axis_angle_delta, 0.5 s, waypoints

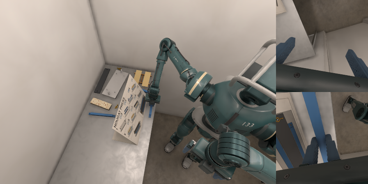R 132 -434 49, 0 0 -100, -53 85 0, 17. L 416 -28 515, 0 0 -100, 0 100 0, 110. Base. Camera 621 -141 1073, -41 -37 -83, -68 74 0

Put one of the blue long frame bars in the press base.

right position: 1.8 -6.9 17.6; rotation: 0.08 -0.02 -1.00 4.5; gripper: 0.0
left position: 0.0 0.0 0.0
base: 0.0 0.0 0.0
